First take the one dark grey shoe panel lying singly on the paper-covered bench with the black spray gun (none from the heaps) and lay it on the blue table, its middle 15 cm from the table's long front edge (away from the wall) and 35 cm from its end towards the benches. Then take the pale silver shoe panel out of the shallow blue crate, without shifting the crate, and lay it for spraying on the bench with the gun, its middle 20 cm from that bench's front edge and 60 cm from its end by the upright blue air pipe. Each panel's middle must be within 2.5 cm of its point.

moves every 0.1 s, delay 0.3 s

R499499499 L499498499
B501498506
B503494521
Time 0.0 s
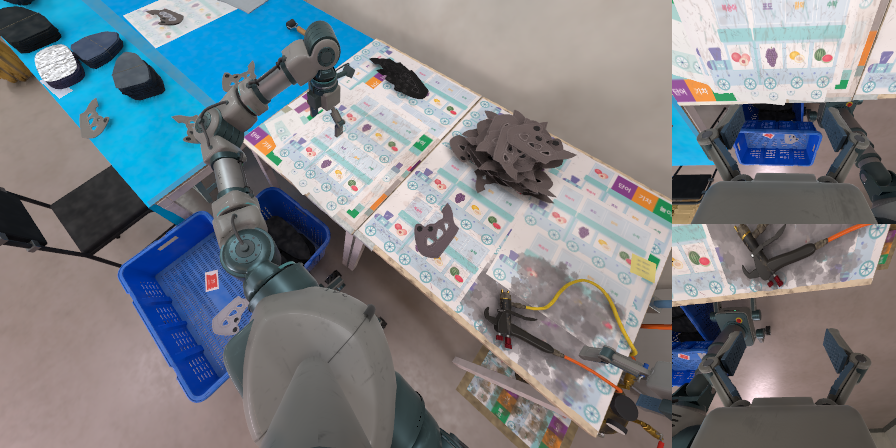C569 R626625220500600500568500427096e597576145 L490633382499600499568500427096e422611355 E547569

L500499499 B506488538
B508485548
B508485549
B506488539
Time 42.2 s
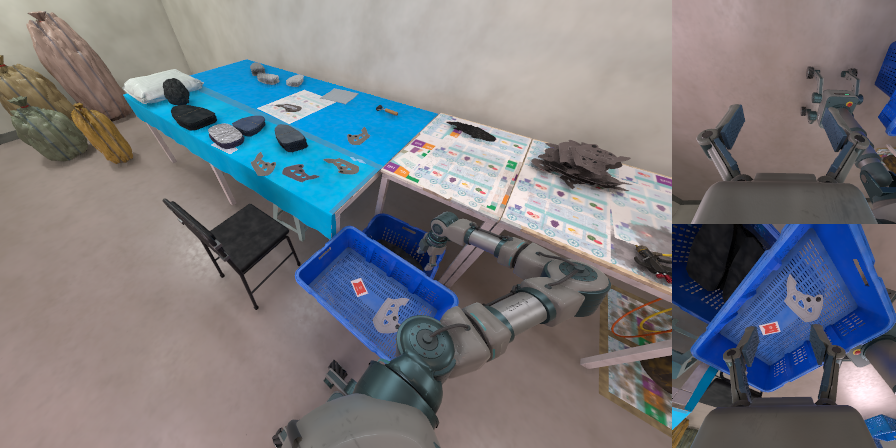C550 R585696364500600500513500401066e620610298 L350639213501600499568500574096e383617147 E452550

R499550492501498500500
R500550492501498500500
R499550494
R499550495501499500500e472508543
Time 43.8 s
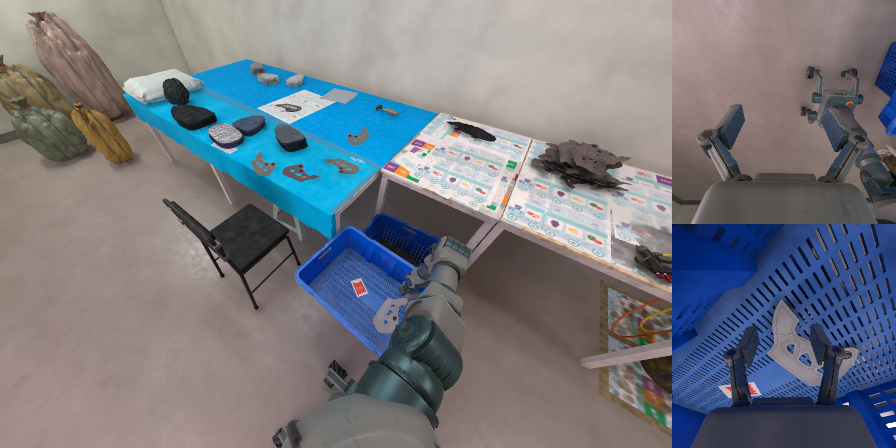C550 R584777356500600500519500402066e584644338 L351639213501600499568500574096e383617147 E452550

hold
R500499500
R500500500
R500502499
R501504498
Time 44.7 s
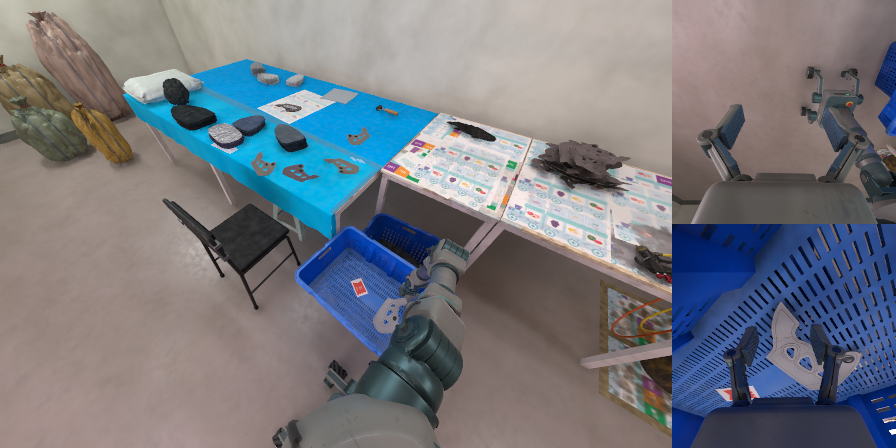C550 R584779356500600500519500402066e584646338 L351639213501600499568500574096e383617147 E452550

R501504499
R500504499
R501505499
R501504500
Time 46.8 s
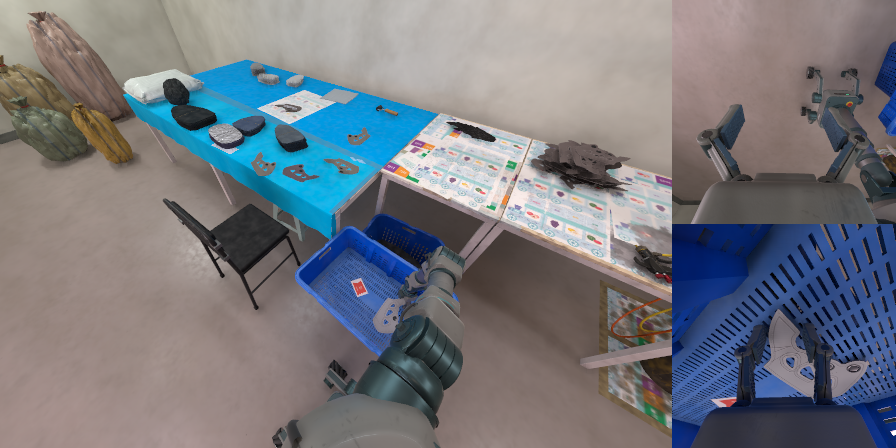C550 R585784357500600500518500402039e583653336 L351640213501600499568500574096e383617147 E452550

R500503499500500500500
hold
hold
hold
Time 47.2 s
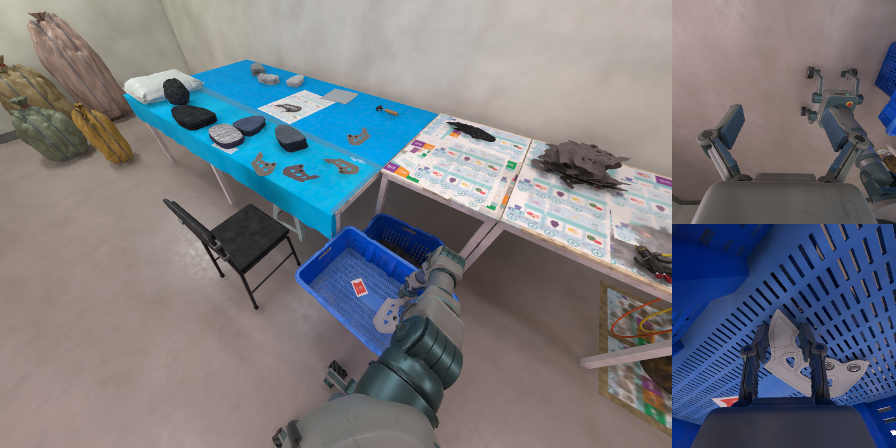C550 R585784357500600500518500402039e583653336 L351640213501600499568500574096e383617147 E452550

hold
R500488500
R500471500
R500455501
R500447498
R501444496
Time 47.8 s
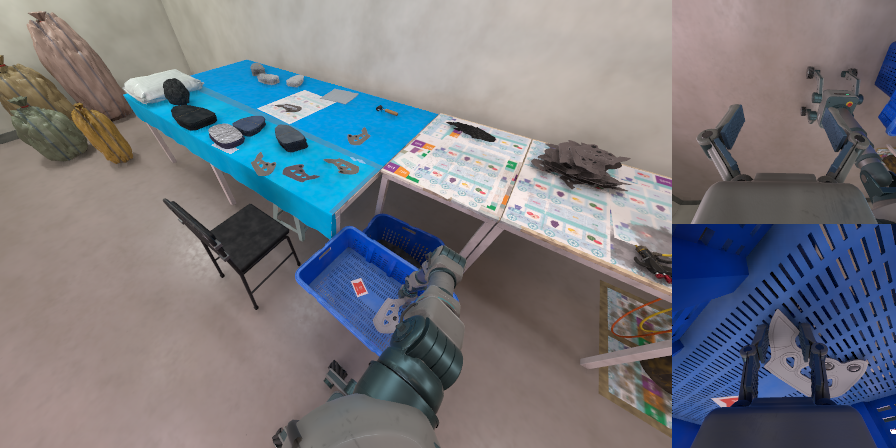C550 R584784356500600500518500402039e583651336 L351640213501600499568500574096e383617147 E452550

R500443496
R500443497e533457476 Le499500500
R500443498e529461474
R500444499e525462472
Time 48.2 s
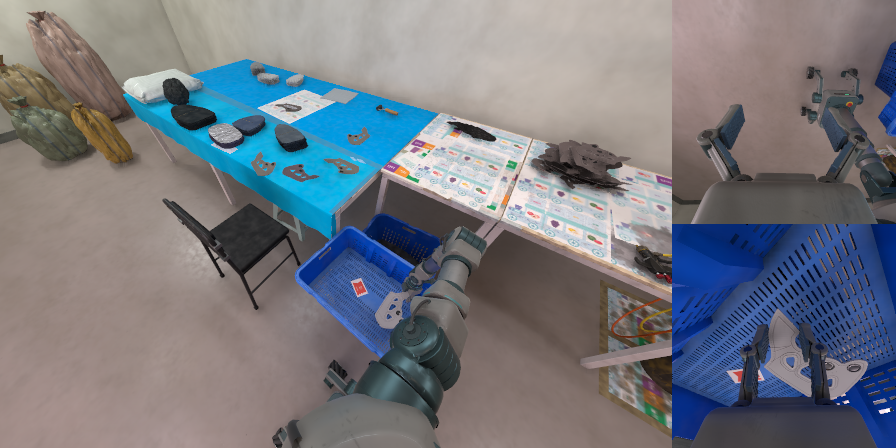C550 R584762356500600501518500402039e591630337 L351639213501600499568500574096e383617147 E452550

R497444499
R493445497
R487445497
R479449496499496500500
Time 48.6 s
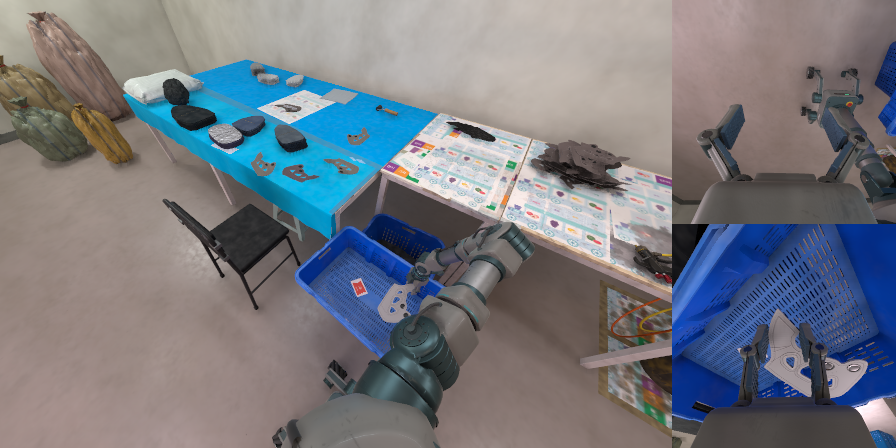C550 R584739356500600501518501402039e604612326 L350639213501600499568500574096e382617147 E452550

R471454496499491500500e507485484
R462460495500486500500e504493491
R457466493500484501500
R453473492499483500500
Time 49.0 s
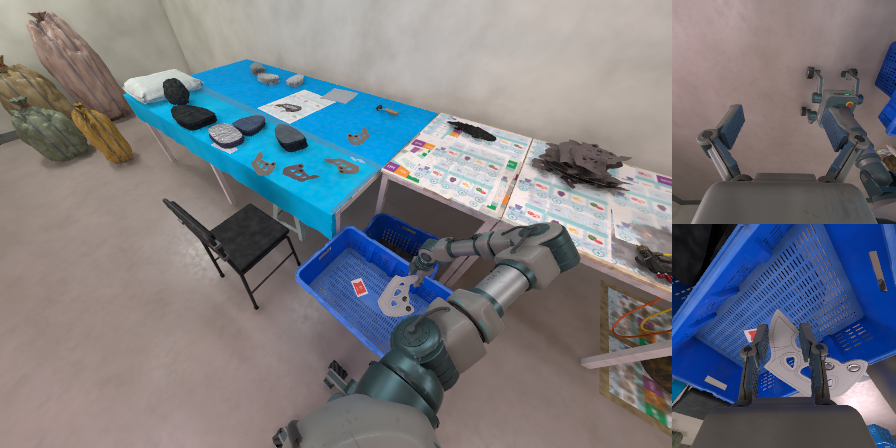C550 R580718355500600501519501402039e610600315 L351639213501600499568500574096e383617147 E452550

R449479492499483500500
R447482493500483500500
R448482492500483501500
R448482492500483501500
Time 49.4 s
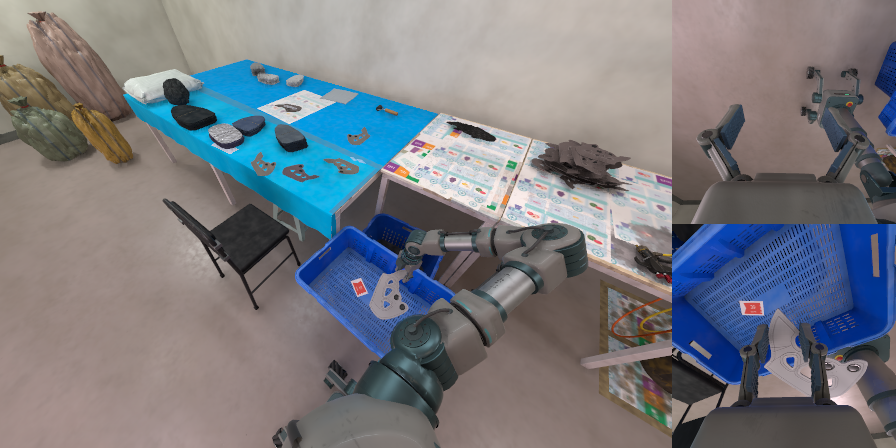C550 R561702353500600500541500409039e611598313 L351639213501600499568500574096e383617147 E452550

R448483492500483500500
R448483492499483500500
R448483492499483500500
R449483492500483500500
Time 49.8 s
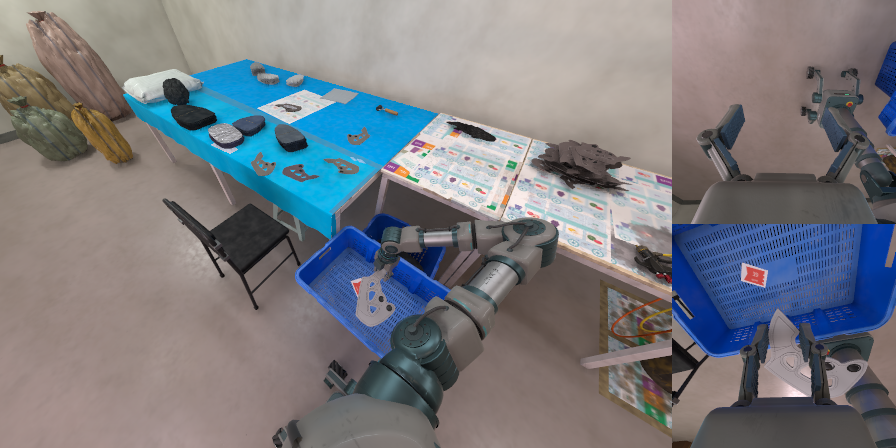C550 R539694350500600500563501422039e606604323 L351639213501600499568500574096e383617147 E452550

R449483492500483500500
R448482492500483501500
R449483492500483501500e452525527
R453484492500484500500e451518524
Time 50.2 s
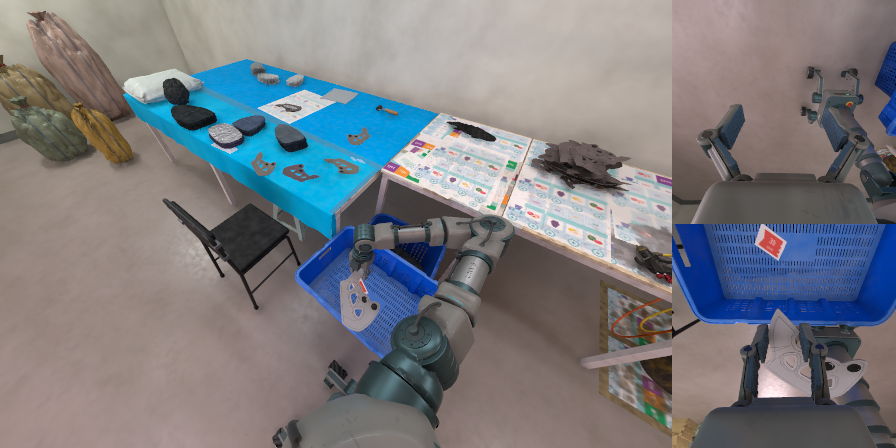C550 R519688347500600500578500438039e594617336 L351639213501600499568500574096e383617147 E452550

R458485493500484500500e454513519
R468489494500486500500e465509513
R478492496500488501500
R490496498500493501500
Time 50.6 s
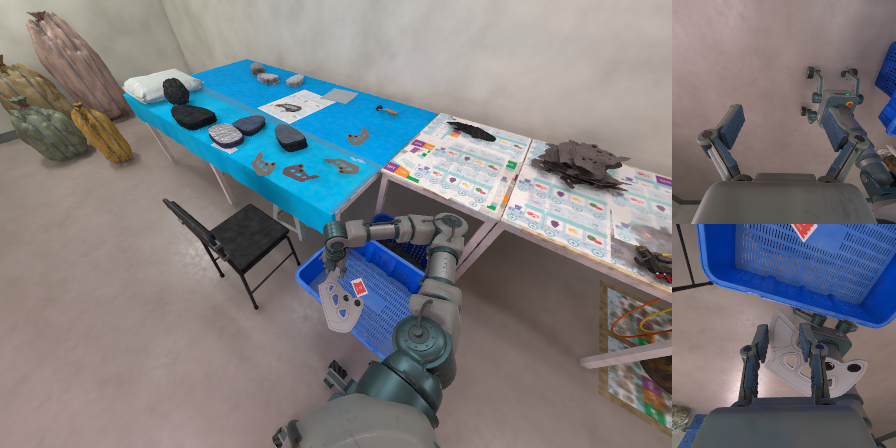C550 R495681344500600500593500462039e575627347 L351639213501600499568500574096e383617147 E452550

R497497499
hold
hold
R501499500
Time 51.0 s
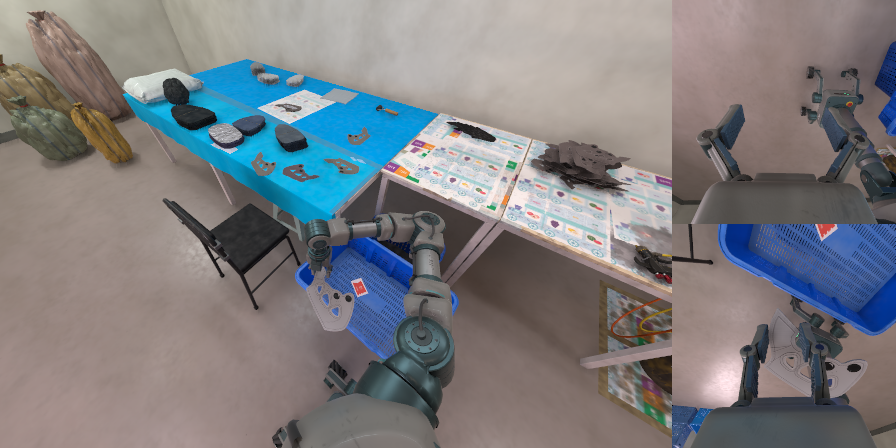C550 R485678343500600500598500479039e565630351 L351640213501600499568500574096e384617147 E452550

hold
R502500500
R502500501
R502500501
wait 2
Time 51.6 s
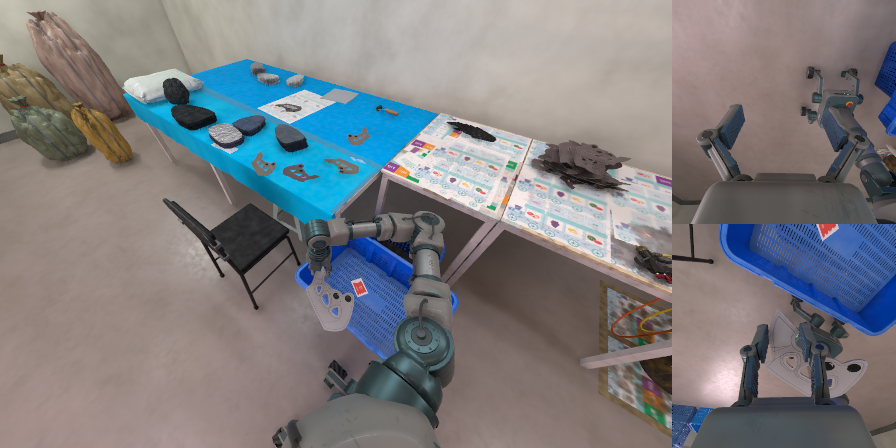C550 R485678343499600500598500479039e565630351 L351639213501600499568500574096e383617147 E452550

hold
B499500500
B494500501
B487500503
B479500505
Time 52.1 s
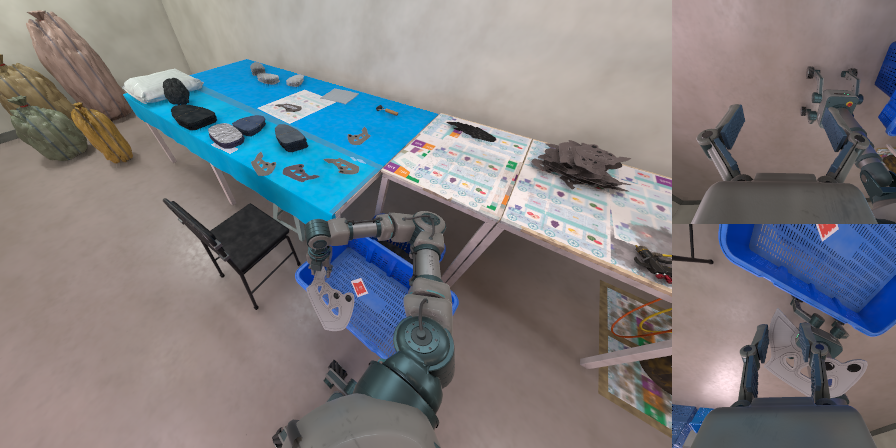C550 R485678343499600500598500479039e565630351 L351639213501600499568500574096e383617147 E452550

B471501507
B463501509
B457501510
B451500511
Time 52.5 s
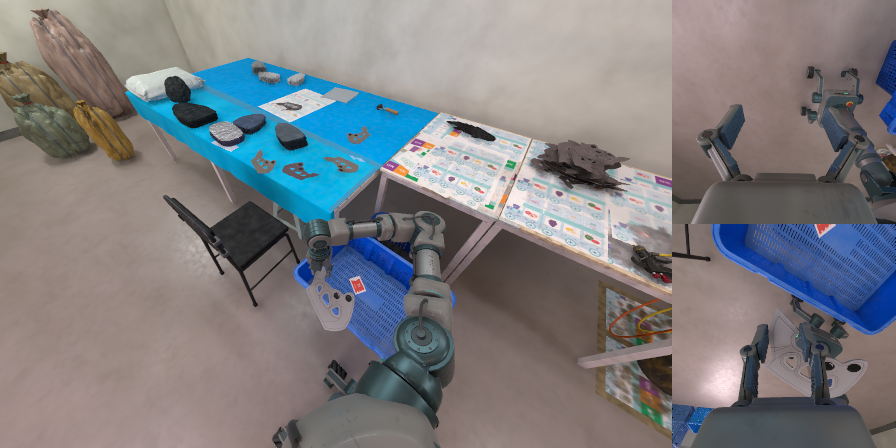C550 R485678343500600499598500479039e566630351 L351640213501600499568500574096e384616146 E452550

B444500513
B439500514
B435501515
B432501516
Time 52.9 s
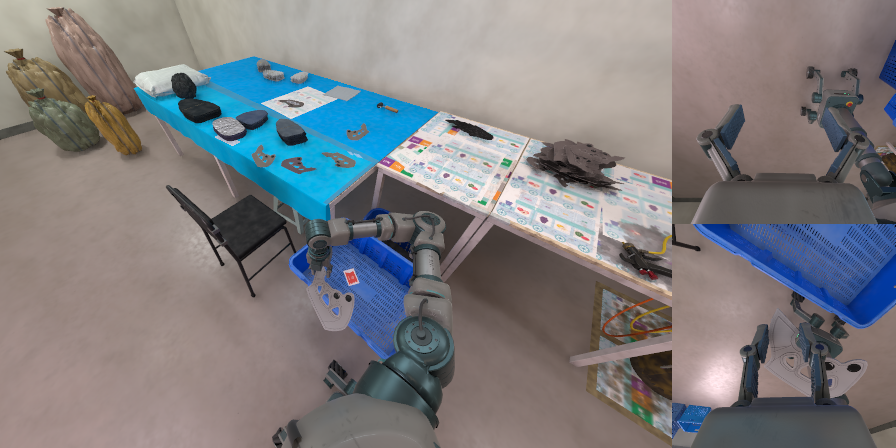C550 R485678343500600499598500479039e564630353 L351640213501600499568500574096e382616149 E452550

B430501517
B429500517
B428500517
B427500517
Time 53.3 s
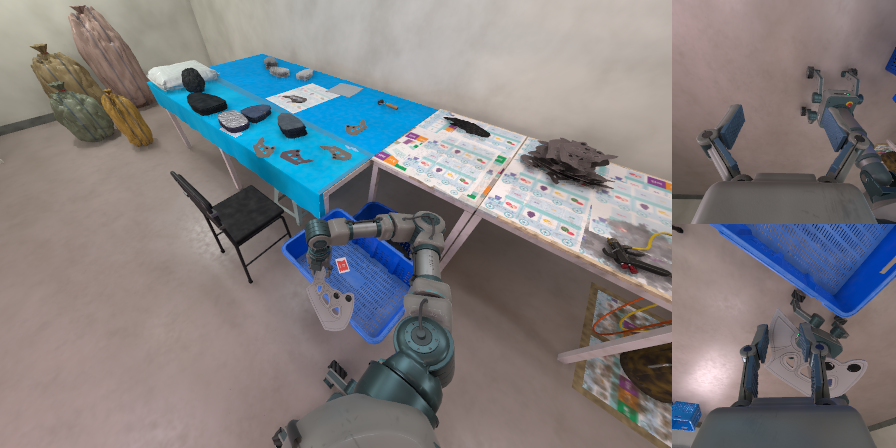C550 R485678343500600500598500479039e563630353 L351640213501600499568500574096e380617150 E452550

B429501516
B431501516
B434500516
B438500515
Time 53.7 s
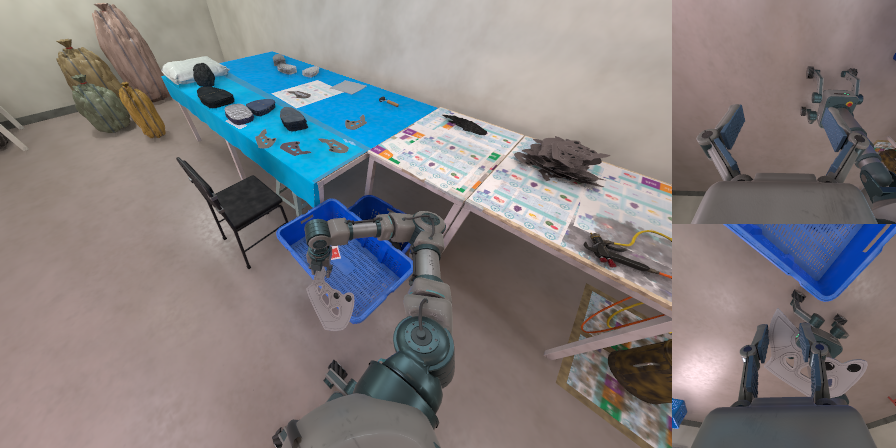C550 R485678343500600500598500479039e563630354 L351640213501600499568500574096e380617150 E452550

B443501513
R501499501500500500500 B448501512
B454500511
B460500509
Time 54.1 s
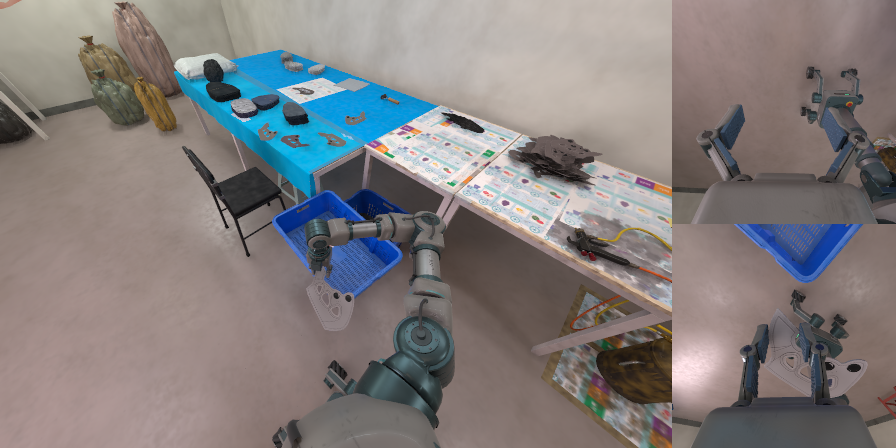C550 R485678343499600500598500479039e563630354 L351639213501600500568500574096e381617150 E452550

B468501507
B475501506
B483500504
B491500502
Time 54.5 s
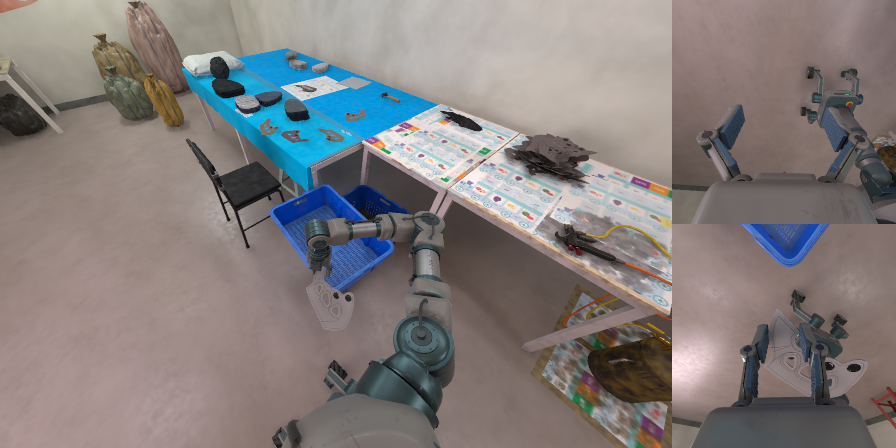C550 R485678343499600500598500479039e563630353 L351639213501600500568500574096e381617149 E452550

B498499500
B502494497
B503487493
B504480488
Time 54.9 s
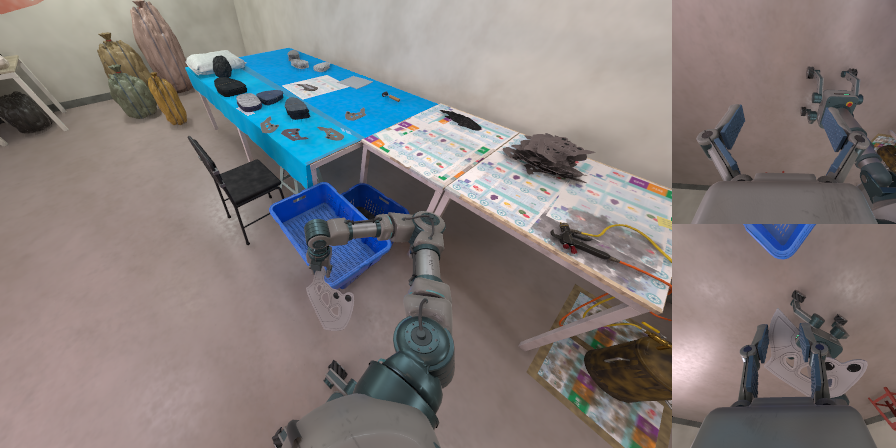C550 R485678343499600500598501479039e564630352 L351639213501600500568500574096e383617147 E452550

R505500502 B506473484
B507467481
B508461477
B509456474
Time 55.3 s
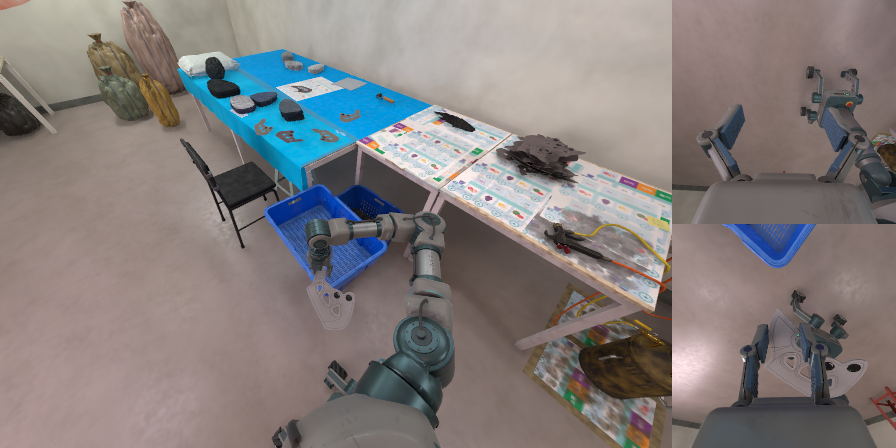C550 R486678344500600500598500479039e565630352 L352640214501600500568499574096e385617147 E452550

B510451471
B511446467
B512442464
B512438463
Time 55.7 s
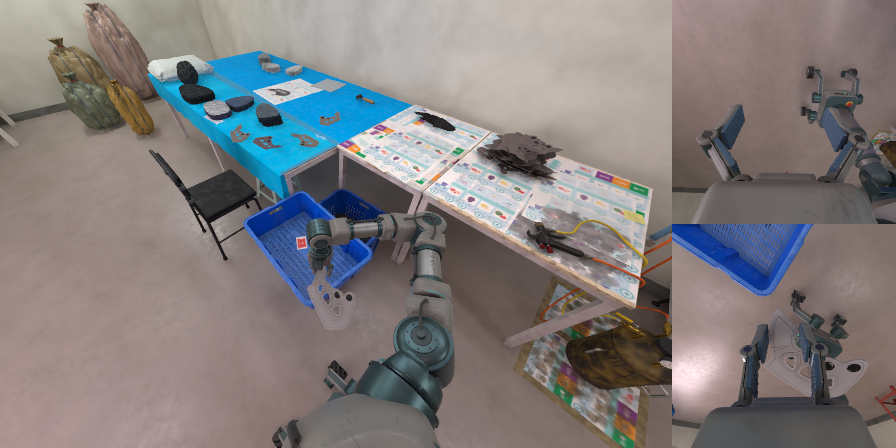C550 R486678344500600500598500479039e564630351 L352640214501600499568500574096e384617145 E452550

B512434461
B513431459
B513429458
B513428457
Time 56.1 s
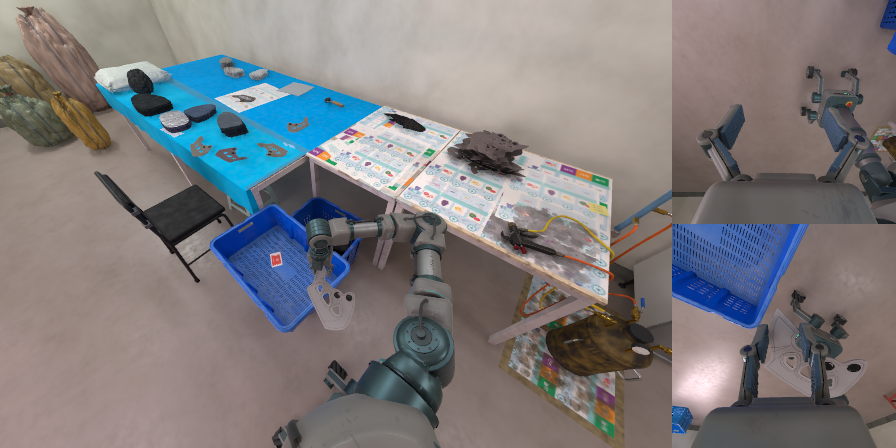C550 R486678344500600500598500479039e563630350 L352640214501600499568500574096e384617143 E452550

B514427456
B514428457
B513429458
B513429458
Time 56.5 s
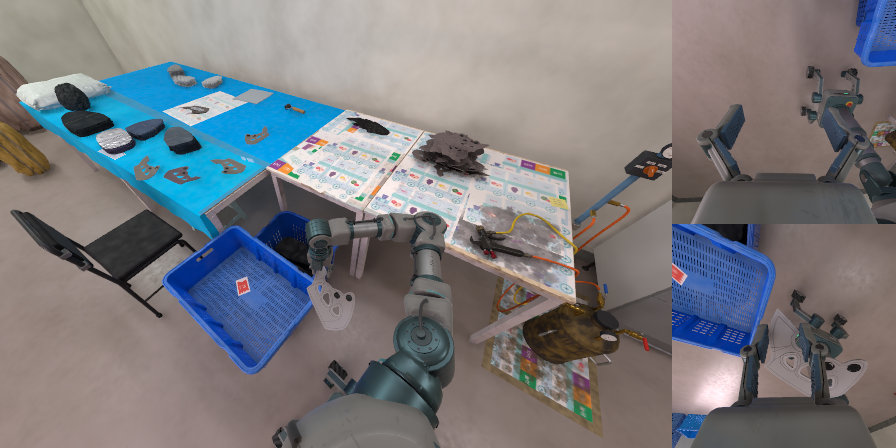C550 R486678344500600500598500479039e562630349 L352640214501600499568500574096e383617142 E452550

B513430458
B513433460
B512436462
B511441464
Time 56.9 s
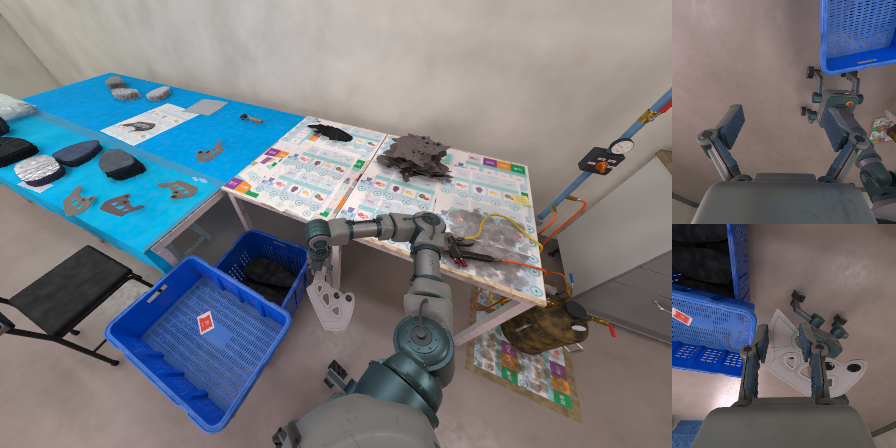C550 R485678343500600500598500479039e562630349 L351640213501600499568500574096e383617142 E452550

B511445467
B510450470
B509454472
B508460476
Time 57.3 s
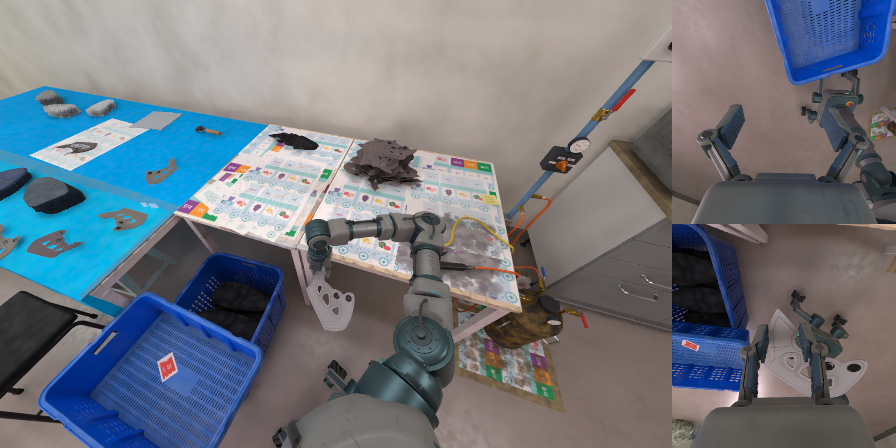C550 R485678342499600499598500479039e565630350 L351639212501600499568500574096e383616145 E452550

B507466480
B506473483
B505479487
B503485491
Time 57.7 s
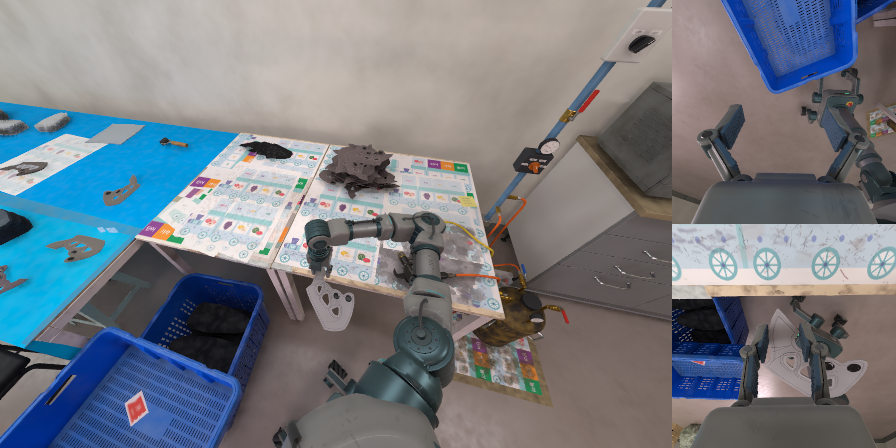C550 R485678342499600499598501479039e562630349 L350639212501600499568500574096e382617143 E452550

B501492495
hold
hold
hold
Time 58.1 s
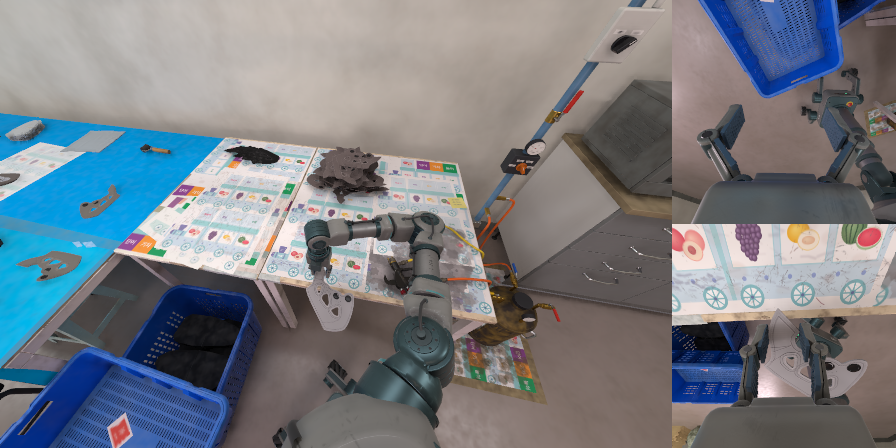C550 R484678342499600499598501479039e563630350 L350639212501600499568500574096e383616145 E452550

hold
hold
hold
hold
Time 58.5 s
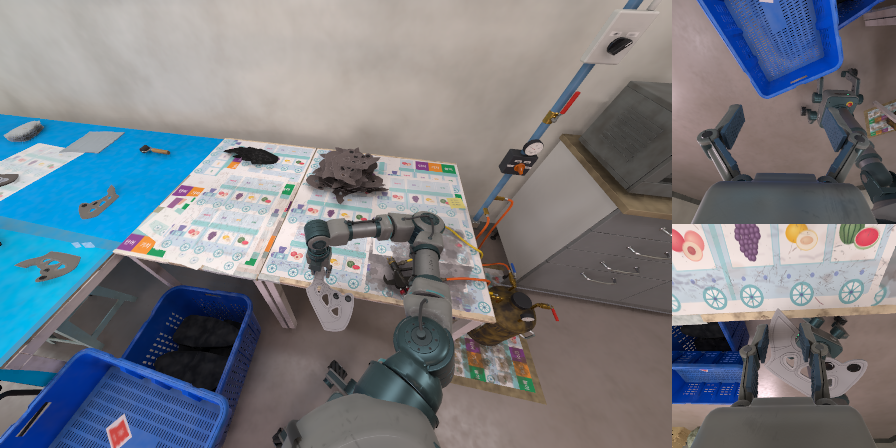C550 R485678343500600500598500479039e565630351 L351640212501600499568500574096e384617146 E452550

hold
R502500514
R504501529
R505502540
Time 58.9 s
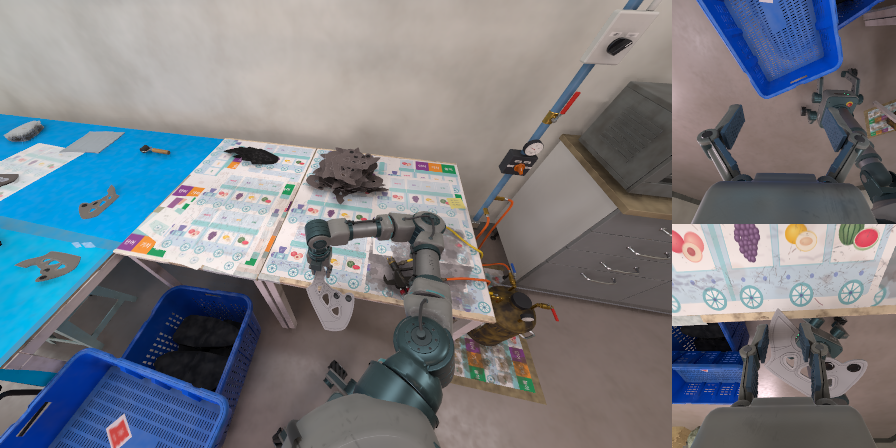C550 R485678343500600500598500479039e565630351 L351639213501600499568500574096e383617147 E452550

R506502547
R506502550
R506502551
R505502550
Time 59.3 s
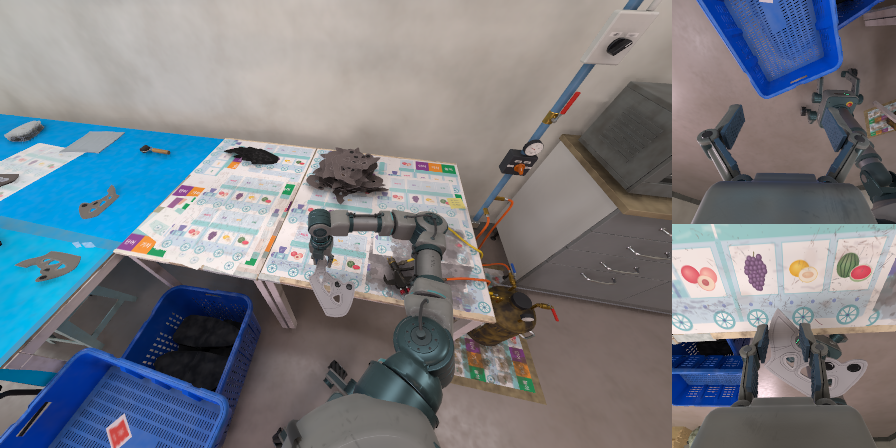C550 R486679356500600499598500479039e566630351 L351639213501600499568500574096e383617147 E452550

R505503550
R505505550
R505508548
R504511544
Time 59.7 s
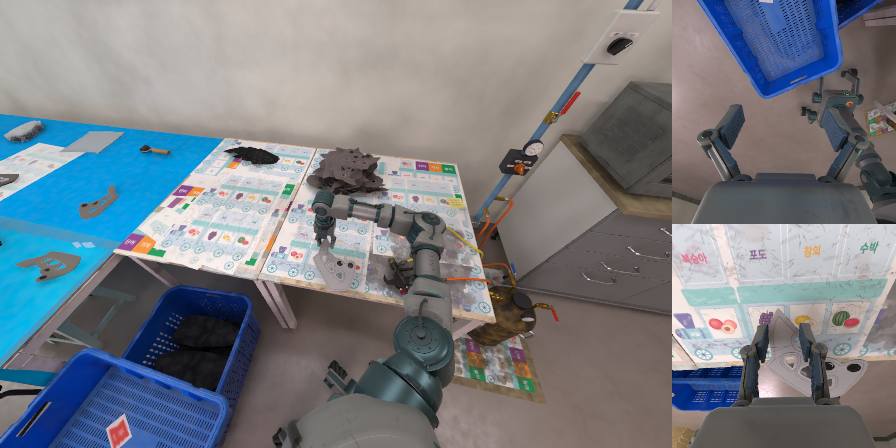C550 R488681375500600499598500479039e565630351 L351639213501600499568500574096e383617146 E452550

R504514539e479503504
R503518529
R502519520
R502517510
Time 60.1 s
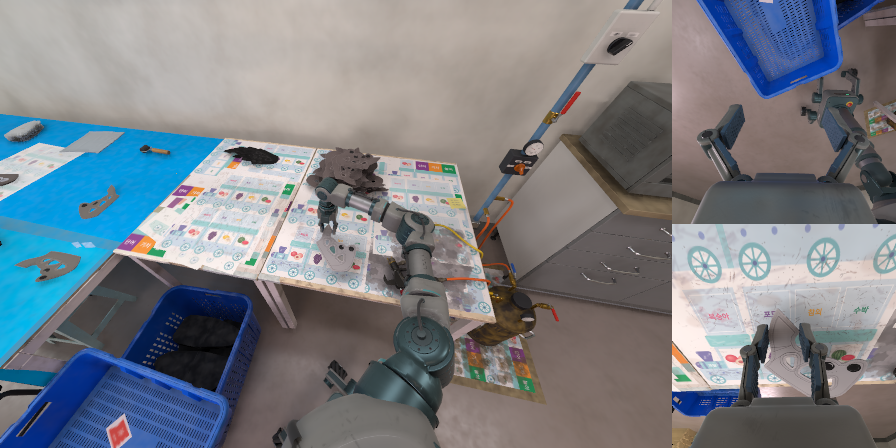C550 R490686398499600498598500479039e558632353 L351639213501600499568500574096e383617146 E452550

R501513504
R500507500501500500500
hold
hold
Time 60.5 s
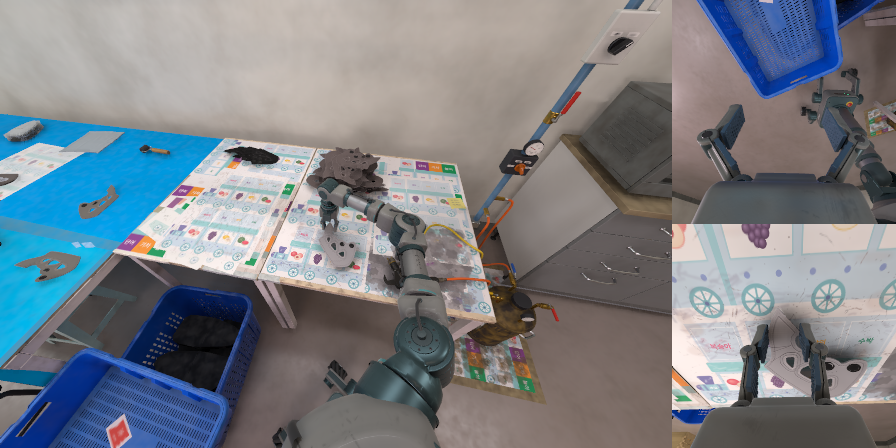C550 R491694405499600499598500478039e553634353 L351639213501600499568500574096e383617146 E452550

hold
hold
R500498499
R500497499
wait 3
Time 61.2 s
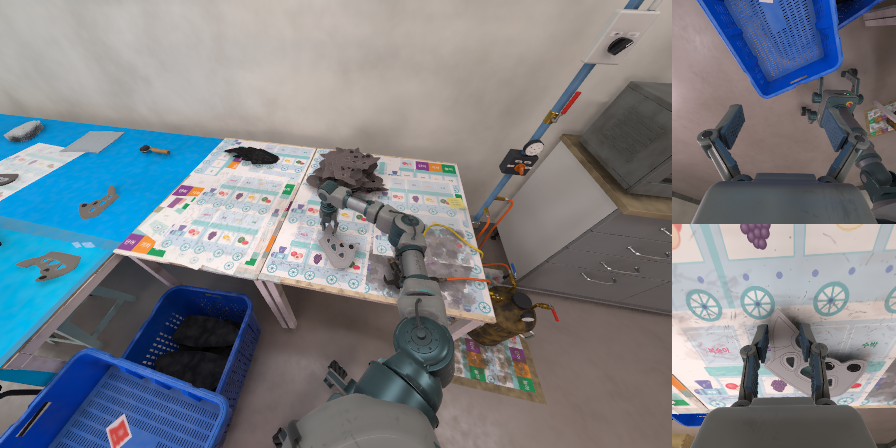C550 R491695405500600500598500478039e552635353 L351639213501600499568500574096e383617146 E452550

R500499498
R500501498
R500503499
R500504499
R500504499
R501504499
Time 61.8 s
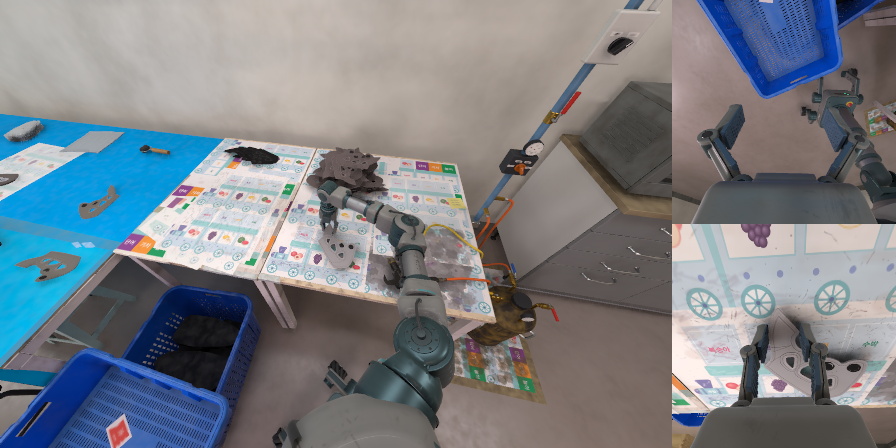C550 R491695405500600500598500478039e552635353 L351639213501600499568500574096e383617146 E452550

R501504500
R501504500
R501498499
hold
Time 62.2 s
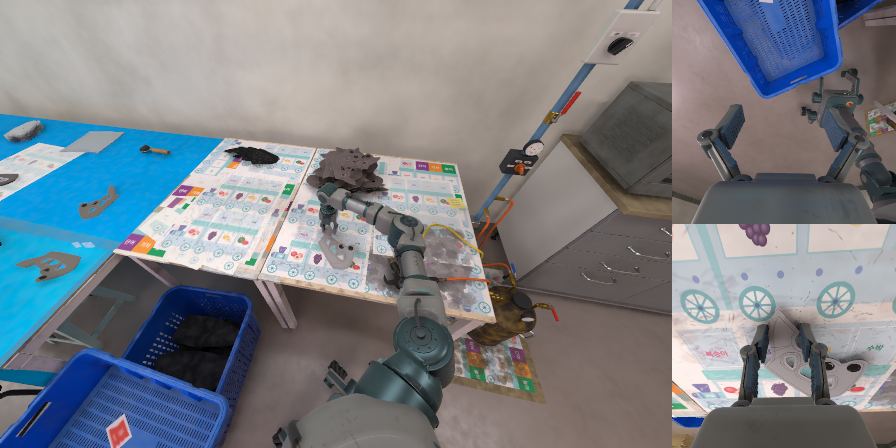C550 R490698405500600500598500478039e552636353 L351639213501600499568500574096e383617146 E452550

hold
hold
hold
hold
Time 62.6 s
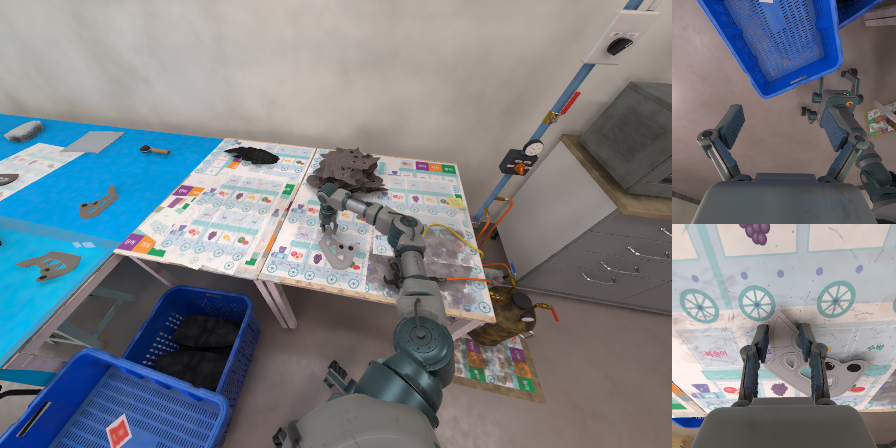C550 R491698405500600500598500479039e552636353 L351640213501600499568500574096e384617146 E452550

R501499500500500500527
hold
hold
hold
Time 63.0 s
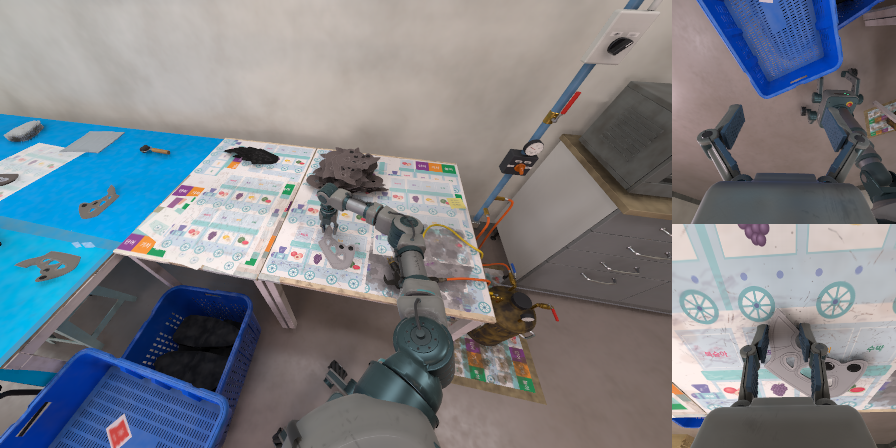C550 R491698405500600500598500478039e552636353 L351639213501600499568500574096e383617146 E452550

hold
hold
hold
hold
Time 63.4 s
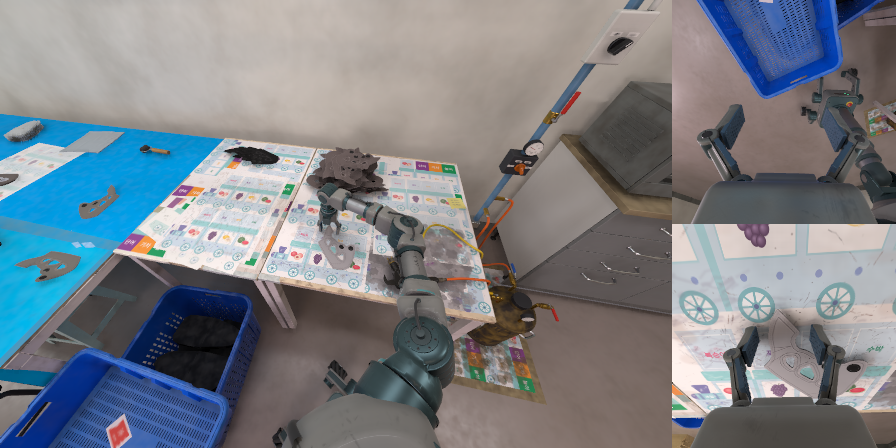C550 R491698405500600500598500478066e552636353 L351639213501600499568500574096e383617146 E452550

R501485499
R501471497500500500504
R503460493
R505457487500500500508
R507456481
R509460475499500500508
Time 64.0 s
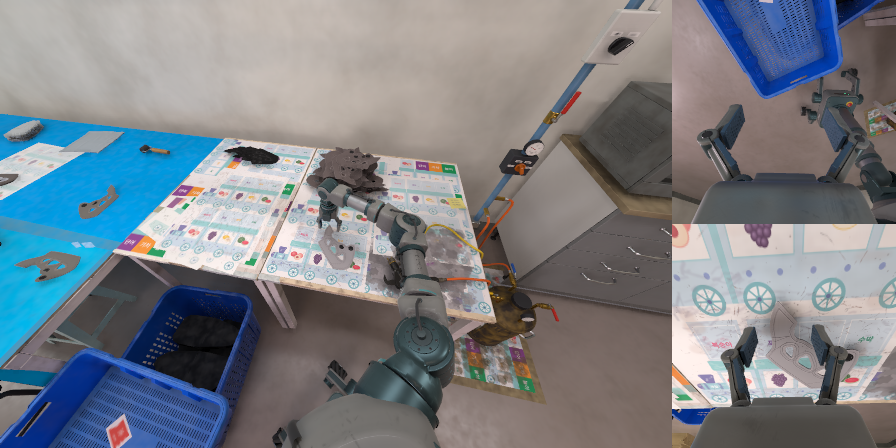C550 R491690404500600500598501479070e553634353 L351639213501600499568500574096e383617146 E452550

R511464470
R513468467499500499508
R513473466
R511477468499500500505
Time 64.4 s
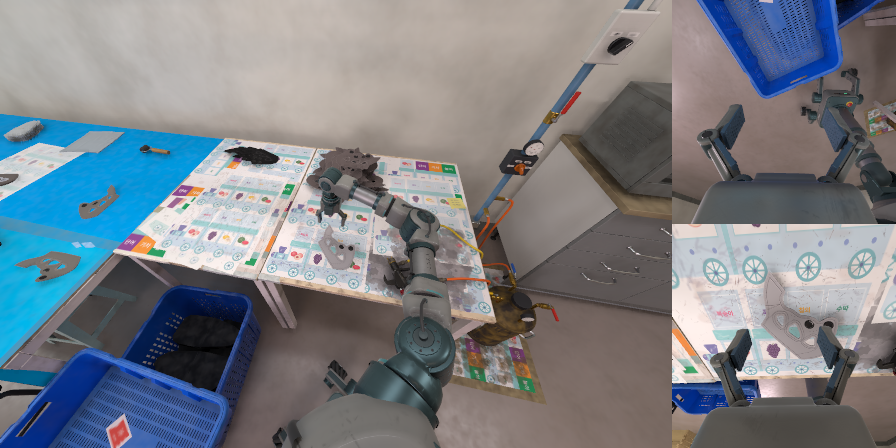C550 R494673396499600501598501479084e560628352 L351639213501600499568500574096e383617146 E452550

R509483475
R507487482
R504493490
R501497496
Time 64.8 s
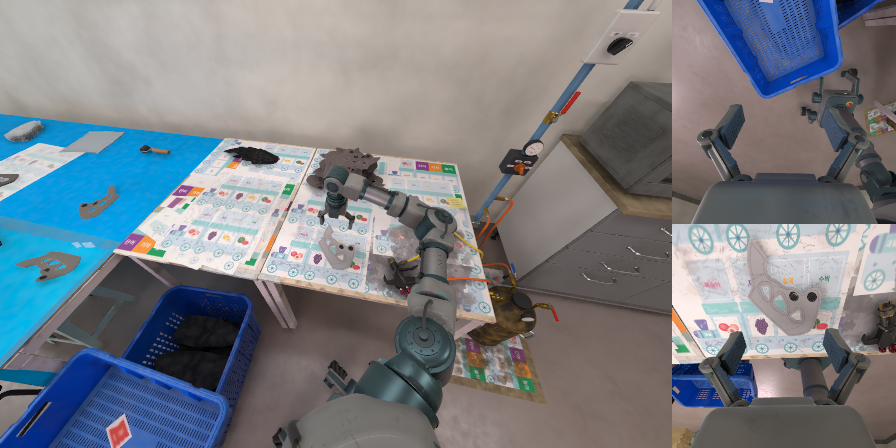C550 R499662383500600501598501479095e570624350 L351639213501600499568500574096e383617146 E452550

hold
hold
hold
hold
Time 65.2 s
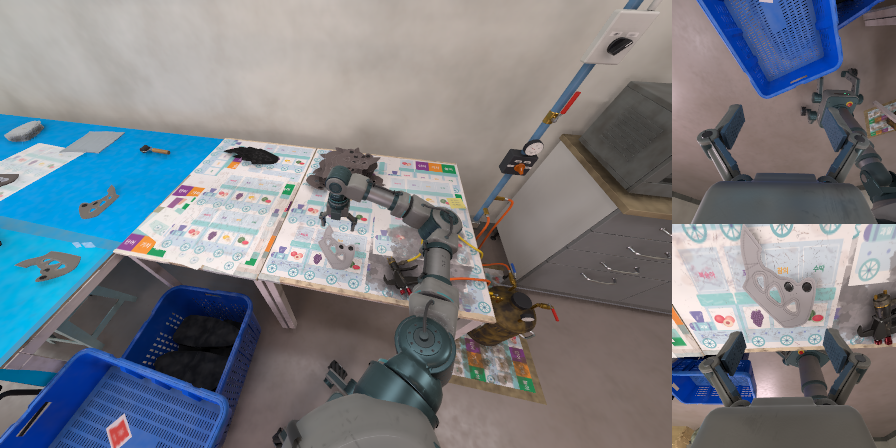C550 R500660379500600500598500479095e572623349 L351639213501600499568500574096e383617146 E452550

hold
hold
hold
hold
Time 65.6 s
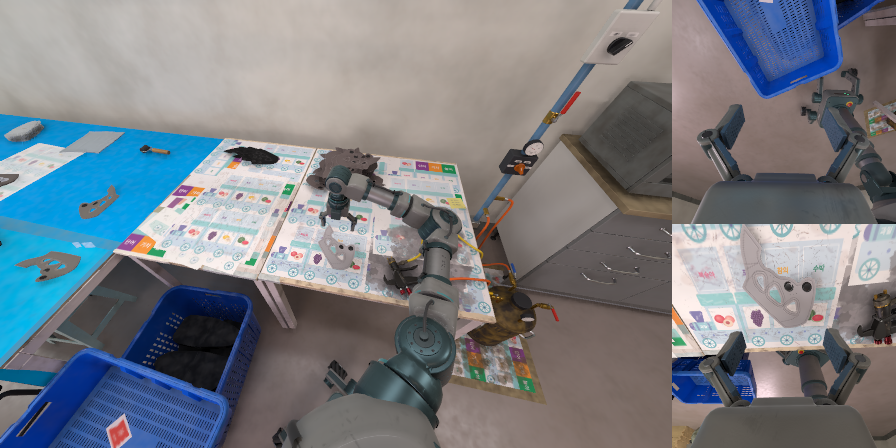C550 R500660379500600500598500479095e572623349 L351639213501600499568500574096e383617146 E452550

hold
hold
hold
